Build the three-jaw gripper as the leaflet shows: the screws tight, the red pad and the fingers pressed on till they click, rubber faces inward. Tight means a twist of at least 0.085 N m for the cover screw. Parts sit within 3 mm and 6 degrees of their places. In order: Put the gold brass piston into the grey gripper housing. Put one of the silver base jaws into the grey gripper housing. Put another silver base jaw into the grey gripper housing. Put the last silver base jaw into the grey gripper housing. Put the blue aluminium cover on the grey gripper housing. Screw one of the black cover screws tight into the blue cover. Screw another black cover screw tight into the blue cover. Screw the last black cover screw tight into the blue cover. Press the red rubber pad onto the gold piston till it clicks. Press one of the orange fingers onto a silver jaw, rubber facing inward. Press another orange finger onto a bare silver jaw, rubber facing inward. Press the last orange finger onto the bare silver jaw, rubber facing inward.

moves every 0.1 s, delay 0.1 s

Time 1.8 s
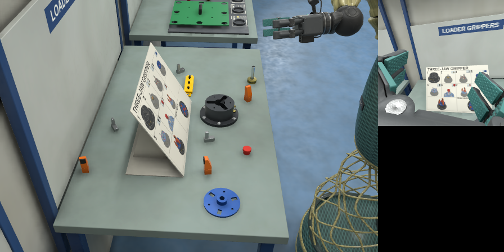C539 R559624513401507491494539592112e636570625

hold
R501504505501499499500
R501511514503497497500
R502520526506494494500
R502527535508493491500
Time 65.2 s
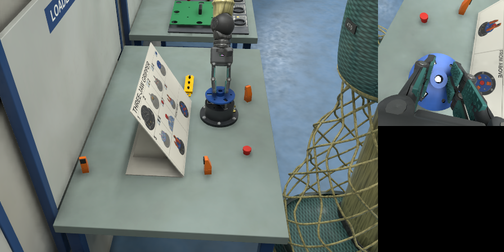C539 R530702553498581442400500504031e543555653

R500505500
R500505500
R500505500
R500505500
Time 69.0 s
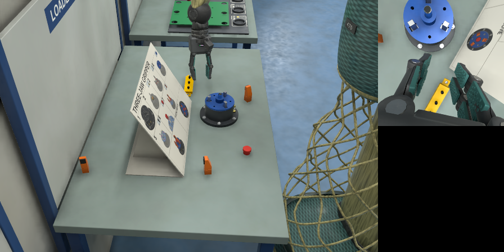C539 R510702579504598479402499480047e533529602

R480527528513492503500
R485533521510494503500
R492533512506497502500
R497527505503499501500
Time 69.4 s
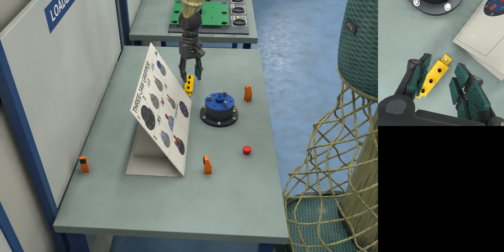C539 R502713591501600497405500469047e526538586

R500515501
hold
hold
hold
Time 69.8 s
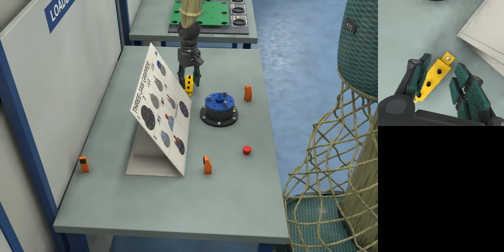C539 R500720592500600500405500468047e523544585

R500507499500499500474
R500514499
R501515499
R500512499
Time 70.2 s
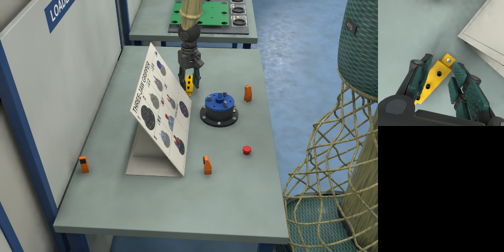C539 R501723592500600500405500468033e522547585

hold
hold
R500499500
R500500500500500500480
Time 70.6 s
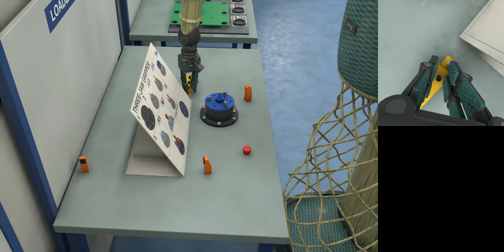C539 R501726592500600500405500468021e521550586

hold
hold
hold
hold
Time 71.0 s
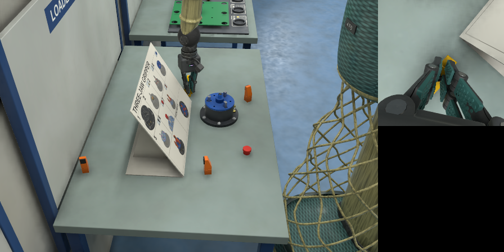C539 R501726592500600500405500467009e521550586

hold
R500488500
R500475500
R501462499
R502453497
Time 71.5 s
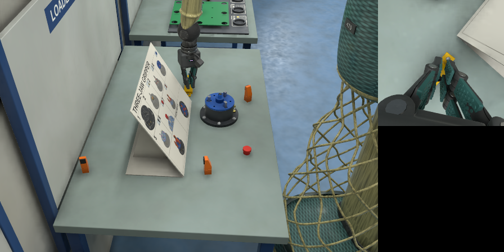C539 R500719592500600500405500468009e523545585

R504451491
R508453483
R513461472501499500500
R518470463500498499500
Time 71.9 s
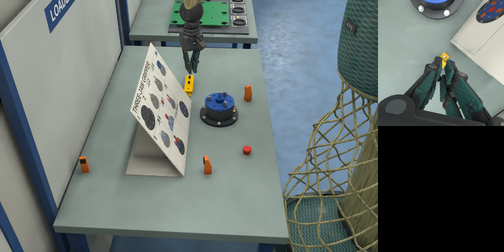C539 R503698587499600500405499467009e532527579

R521480457500498499500
R522488454
R523496452500499500500
R523502452499498500500
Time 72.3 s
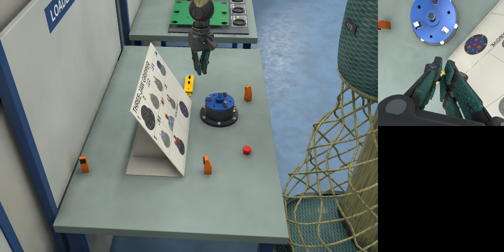C539 R513691568500600501406500465009e540517563

R523509454499498500500
R522516456
R518524462500499499500
R513530470
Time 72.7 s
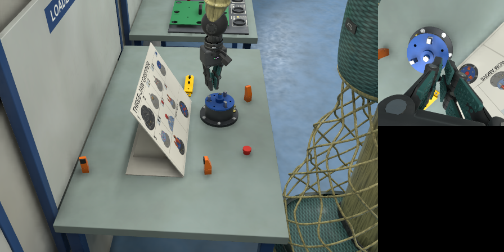C539 R523696548500600501407500463009e542518549

R508530483499499500500
R504526494
R501515500
hold
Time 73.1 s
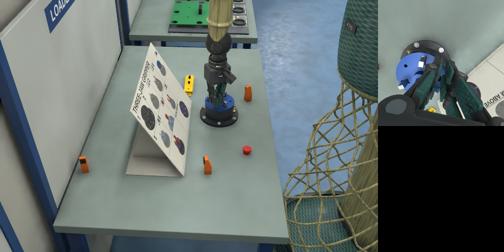C539 R526708542500600500408500462009e536530544

hold
hold
R500500500
hold
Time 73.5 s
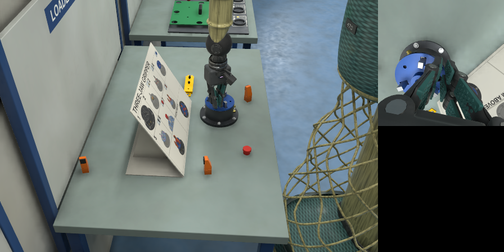C539 R526708542500600500408500462009e535531544

hold
R500500500
hold
hold
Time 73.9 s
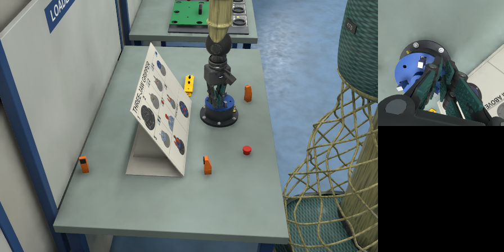C539 R526708542500600500408500462009e535531545

R500501500
R500503501
R501504501
R500504500
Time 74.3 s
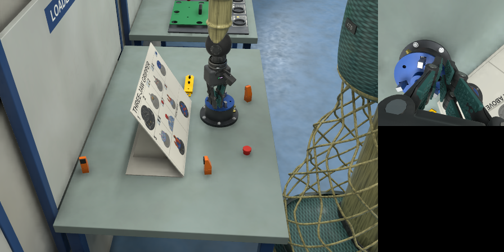C539 R526709542500600500408500462009e534531545

R500503500
R501502500
R501503500
R500505500
